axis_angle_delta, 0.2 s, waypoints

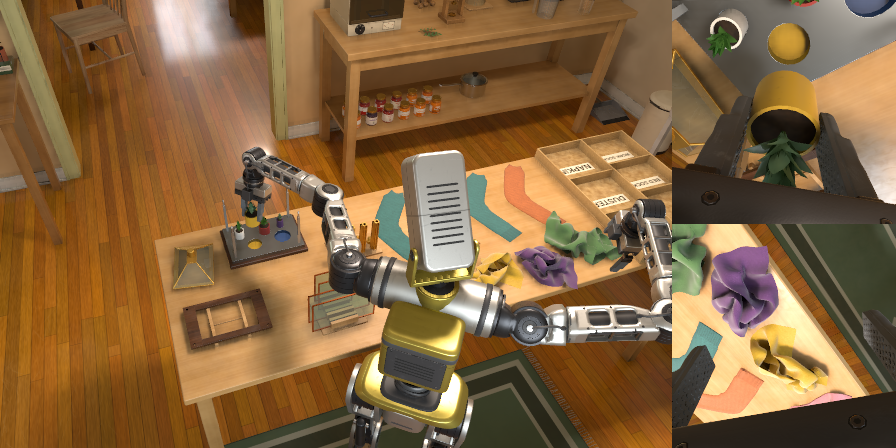R 445 -429 323, 28 8 -96, -92 -24 -29, 110. L 352 649 168, -20 2 -98, -9 -100 0, 47. Base. Camera -851 -37 1449, 68 22 -69, 34 -94 3

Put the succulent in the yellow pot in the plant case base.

right position: 0.0 0.0 0.0
left position: 0.0 0.2 -5.5; rotation: -0.16 -0.82 -0.55 0.7; gripper: 3.7
base: 0.0 0.0 0.0
